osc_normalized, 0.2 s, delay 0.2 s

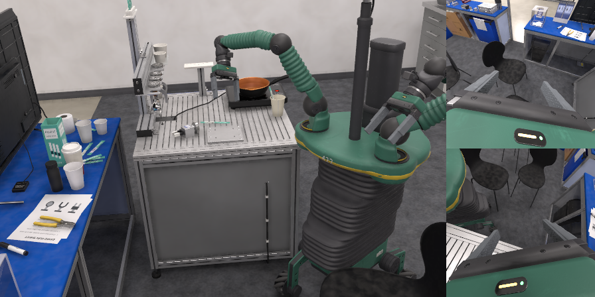R 333 -482 272, 37 51 -78, 93 -12 36, 110. L 407 344 394, 74 -18 -65, -37 -91 -17, 110. Base. Camera 1564 1032 1035, -55 -70 -46, -77 64 -5

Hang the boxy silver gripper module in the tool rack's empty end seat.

[-0.006, -0.330, -0.141, -0.323, -0.184, 0.147, -0.80, 0.000, 0.000, 0.000, 0.000, 0.000, 0.000, -1.00, 0.000, 0.000, 0.000]
